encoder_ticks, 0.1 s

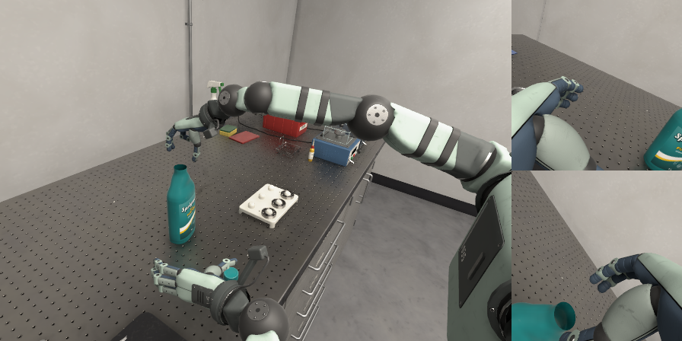R joints 111 -11 32 28 29 -28 -28, 752 -25 285, 19 3 -98, 96 18 19, 58, tips 13 4 105, 20 75 106, 5 75 105, -8 34 56. L joints 96 59 45 127 -36 51 -26, 540 162 192, 61 -72 -33, -77 -64 -1, 81, tips 12 31 89, 18 -110 89, 3 -111 91, -11 -111 88. Torso joints 841. Camera 263 469 620, 42 -77 -48, -85 -52 9
3313,1921,2411,2370,2380,1734,1734,58,13,4,105,20,75,106,5,75,105,-8,34,56,3136,2719,2565,3491,1643,2625,1755,81,12,31,89,18,-110,89,3,-111,91,-11,-111,88,841

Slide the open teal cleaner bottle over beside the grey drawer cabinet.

3300,1938,2422,2395,2360,1786,1732,59,13,4,105,20,75,106,5,75,105,-8,34,56,3137,2718,2565,3491,1645,2627,1757,81,12,32,89,18,-110,89,3,-111,91,-11,-111,88,841
